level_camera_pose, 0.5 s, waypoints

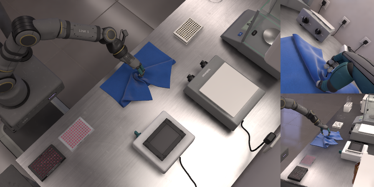R 2 1351 687, 20 98 -4, 72 -17 -68, 34, tips 13 16 105, 18 63 105, 3 63 105. Camera 2295, 1 92 39, 100 -1 0
R500838422520598496572483432034t500500500i500500500m500500500

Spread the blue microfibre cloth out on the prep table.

R508826419524597501571483431034m500501500
